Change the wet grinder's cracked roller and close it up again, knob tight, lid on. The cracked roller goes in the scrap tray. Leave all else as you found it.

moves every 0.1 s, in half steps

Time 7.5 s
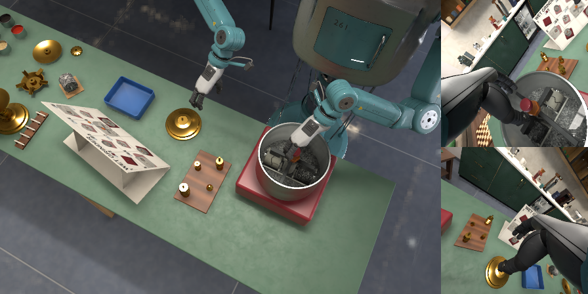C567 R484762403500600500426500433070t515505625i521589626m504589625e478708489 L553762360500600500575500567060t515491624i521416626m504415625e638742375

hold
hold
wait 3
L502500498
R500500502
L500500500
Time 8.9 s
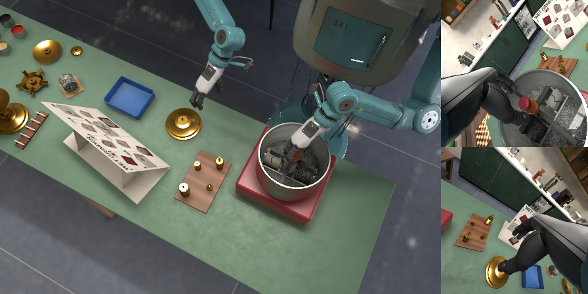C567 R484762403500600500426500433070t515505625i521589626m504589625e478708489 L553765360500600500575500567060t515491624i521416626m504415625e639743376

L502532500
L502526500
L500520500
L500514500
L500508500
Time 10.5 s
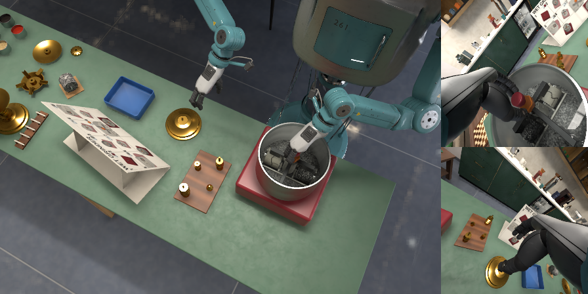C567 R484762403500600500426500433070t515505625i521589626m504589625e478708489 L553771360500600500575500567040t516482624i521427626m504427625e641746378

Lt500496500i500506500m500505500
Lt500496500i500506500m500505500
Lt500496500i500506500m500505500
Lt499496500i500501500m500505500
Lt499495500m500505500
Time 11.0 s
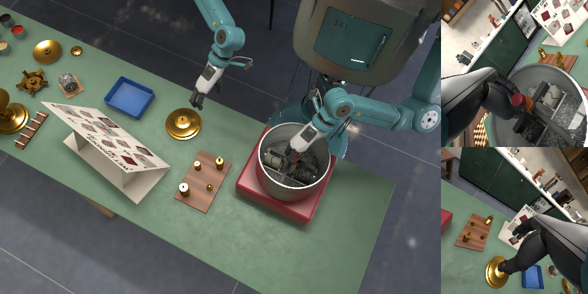C567 R484762403500600500426500433070t515505625i521589626m504589625e478708489 L553771359500600500575500567028t515476625i521432626m504435625e641746378

Lt500495500m500505500
Lt500499500i500503500m500501500
Lt501490497i500509498m500503498
Lt502480494i499515496m500507497
Lt502473491i499518494m500509496
Lt502481495i499513496m500506498
Lt502483495i500512496
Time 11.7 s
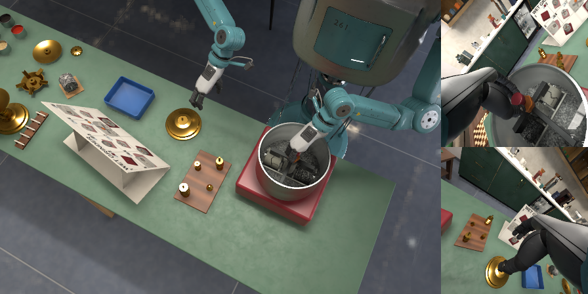C567 R484762403500600500426500433070t515505625i521589626m504589625e478708489 L553771359500600500575500567024t515474624i521434625m504436625e641746378

hold
Lt502482495
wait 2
L498496500
L498492500
L498486500
L498480500
L500476500
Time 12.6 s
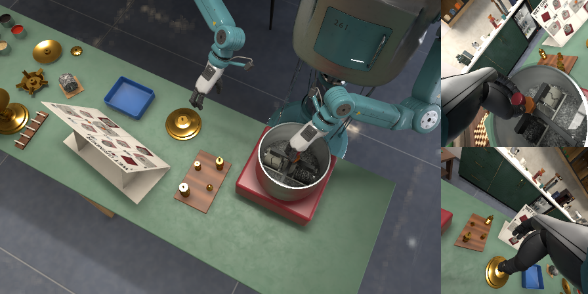C567 R484762403500600500426500433070t515505625i521589626m504589625e478708489 L553769359500600500574500567024t515474624i522434625m504436625e640745377

L500472500t502481494i499513496
L502470500t502479493i499515495m501507497
L500470502t502476492i499516495m501508497
L500476500t502475492i499517495
L500484500
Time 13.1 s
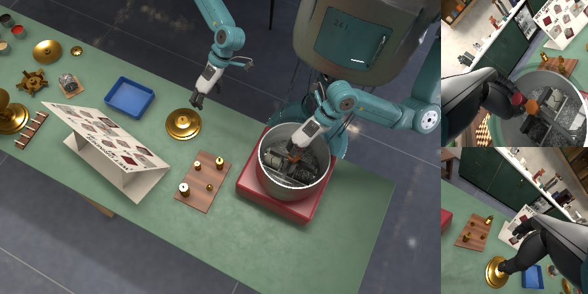C567 R484762403500600500426500433070t515505625i521589626m504589625e478708489 L553762360500600500575500567023t515473624i522434625m505436625e639743375

L500492500
L500496500
hold
hold
R507500495500502500500t500502500i500499500m500497500 L513500494
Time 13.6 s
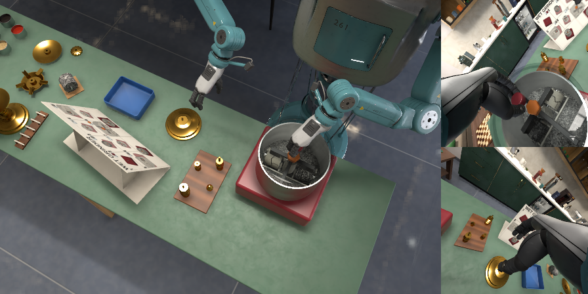C567 R484762403500600500426500433070t515505625i521589626m504589625e478708489 L553761359500600500575500567023t515474624i522434626m505436625e639743375

R516498491500506500500t500504500i500496500m500495500 L529500485500498500500
R528498483500508500500t500504500m500495500 L547502477500496500500
R535498476500510502500t500504500i500496500 L561502471500496500500
R544498472500512502500i500499500 L576500466500494498500
R551498469500514500500t501515499i500491499m500495499 L589498461500494498500
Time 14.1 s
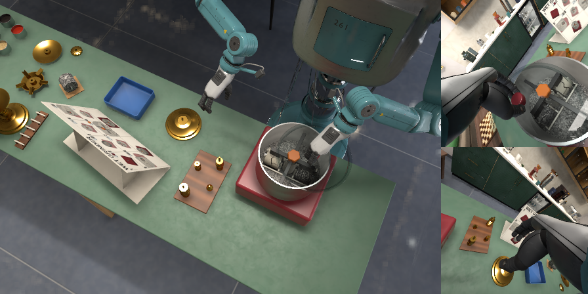C567 R493761398500600500420500440060t515510625i521585626m504584625e479712480 L568762352500600500572500570023t515474624i522434626m505436625e650744373

R553500468500514500500t500503500i500498500m500499500 L596498456502494500500t504475492i499517494e591494492
R555502468500516500500t500498500 L599498454500492500500e593488494
R555502468502516500500 L597498454500492500500
R556502466502514500500i500502500m500501500e527516426 L596500456500492500500
R556502464500514500500 L596500456500492500500
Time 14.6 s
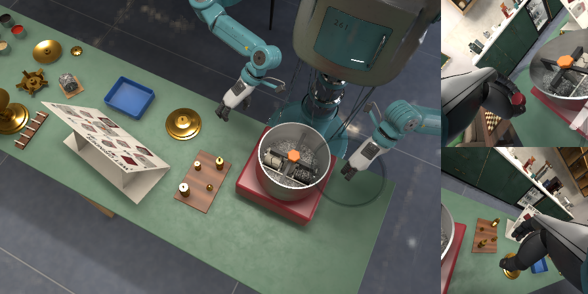C567 R507762389500600500413500451058t515511625i521583626m504583625e484718462 L593762340500600500567500574023t516474624i522434626m505437625e674742373

R558500465500516500500 L596500458500494498500
R556500464500516500500 L592506459500494498500
R554500464500516500500e540502432 L583516463500494500500
R554500466500514500500e536482432 L565538472500494500500
R556496466500514500500e538470432 L543558480500494500500
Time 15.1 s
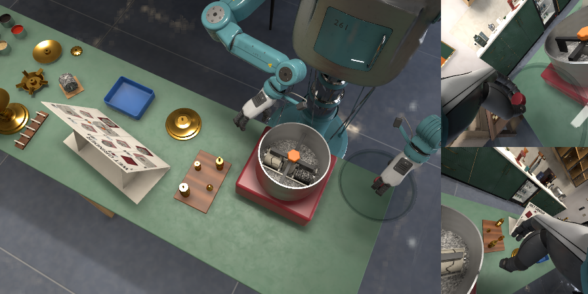C567 R521762380500600500407500464058t515510625i521583626m504583625e494719443 L614767331500600500563500577023t516474624i522434626m505437625e693737378

R555498468500516500500e541468435 L521582488
R555498468500516500500e545466438 L505596495500498500500
R555502468500514500500e546468442 L500606498500498500500
R554504466500514500500e552468443 L500606498
R552510465500516500500e555468448 L500608500500498500500
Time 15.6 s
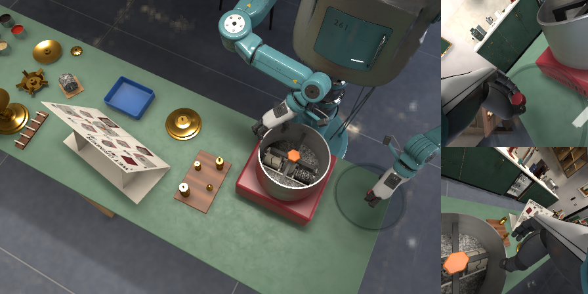C567 R535762371500600501403500478058t515510625i521583626m504583625e506711427 L615793329500600500562500579023t516474624i522434626m505437625e694743385

R551514467500516500500e558472452 L500608502
R549522469498514500500e558494463 L497608504500498500500
R547526470498514500500e559510471 L495604503498496500500
R542526476500512498500 L497594504
R537522479500510500500 L502582502
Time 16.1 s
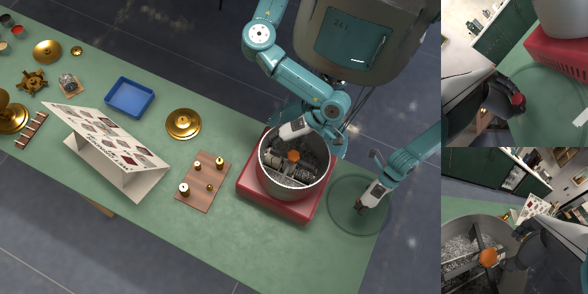C567 R547768363500600501400500490058t515510625i521583626m504583625e521709417 L615819330500600500560500580023t516474624i522434626m505437625e687752391

R530518481500508500500 L502566500500498500500
R525514485500508500500 L498554500
R519510487 L498540500
R512508490498504500500 L500530502
R507504493 L500518500
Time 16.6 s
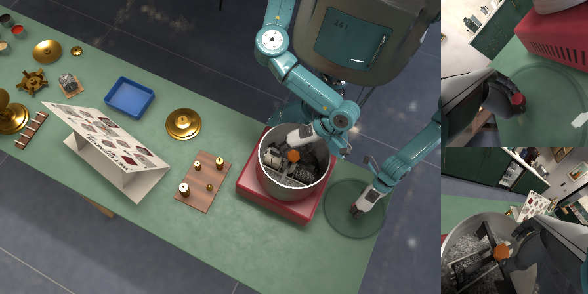C567 R552771359500600500400500496058t515510625i521583626m504583625e530712414 L616831330500600500559500581023t516474624i522434626m505437625e681755392

R505502497 L498512500
hold
hold
R500500500
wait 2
L502500500t502487497i499509498m500504499
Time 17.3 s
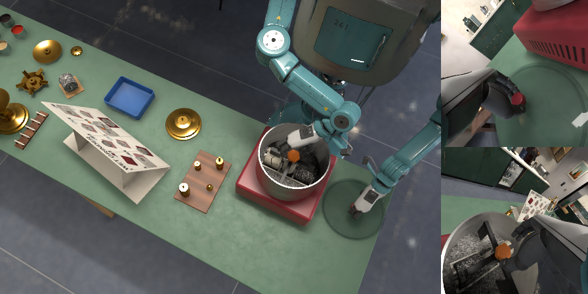C567 R553771359500600500400500496058t515510625i521583626m504583625e531712414 L615832330500600500559500581023t516474624i522434626m505437625e680756393

Lt499500500i500501500m500501500
Lt500501500i500499500m500499500
Lt500501500i500499500m500498500
Lt500501500i500498500m500497500
Lt500502500i500497500m500497500
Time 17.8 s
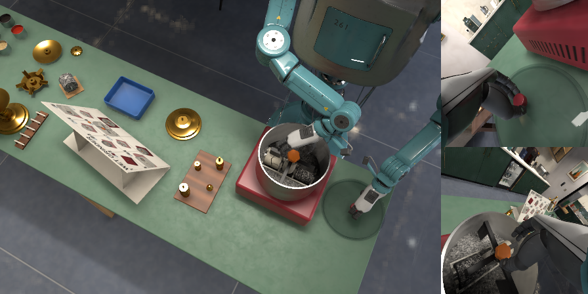C567 R553771359500600500400500496058t515510625i521583626m504583625e531712414 L615832330500600500559500581029t515477625i522432626m505434626e680756393

Lt500508500i500492500m500490500
Lt500512500i500488500m500486500
Li499489500m500487500
hold
Lt500502500
